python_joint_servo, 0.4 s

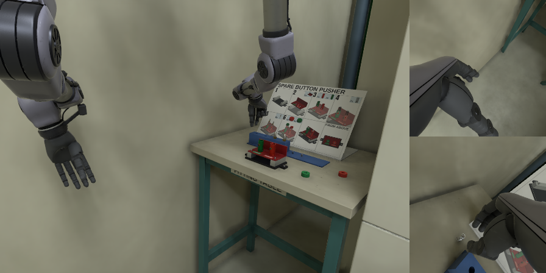R joints 6 17 66 -13 -47 55, 475 -486 946, 0 1 -100, 70 -72 -1, 26, tips 15 27 124, 22 67 125, 5 68 125, -11 40 66, -27 38 59. L joints -39 6 114 21 -70 8, 129 230 934, -52 -32 -79, -84 1 54, 96, tips 15 12 123, 26 -105 124, 5 -106 125, -16 -106 122, -40 -102 103. Torso joints 730. Base. Camera -562 150 1253, 89 -33 -30, -35 -94 1
right.servo_j([0.105, 0.296, 1.155, -0.222, -0.823, 0.953])
right.gripper.move(0.026)
right.move_thumb(0.015, 0.027, 0.124)
right.move_index(0.022, 0.067, 0.125)
right.move_middle(0.005, 0.068, 0.125)
right.move_ring(-0.011, 0.040, 0.066)
right.move_little(-0.027, 0.038, 0.059)
left.servo_j([-0.673, 0.101, 1.989, 0.362, -1.220, 0.135])
left.gripper.move(0.096)
left.move_thumb(0.015, 0.012, 0.123)
left.move_index(0.026, -0.105, 0.124)
left.move_middle(0.005, -0.106, 0.125)
left.move_ring(-0.016, -0.106, 0.122)
left.move_little(-0.040, -0.102, 0.103)
torso.move(0.730)
base.move(0.000, 0.000, 0.000)

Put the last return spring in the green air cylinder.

right.servo_j([0.193, 0.271, 0.963, -0.307, -0.738, 1.024])
right.gripper.move(0.025)
right.move_middle(0.005, 0.067, 0.125)
right.move_ring(-0.012, 0.040, 0.065)
right.move_little(-0.027, 0.037, 0.059)
left.servo_j([-0.673, 0.102, 1.988, 0.365, -1.220, 0.135])
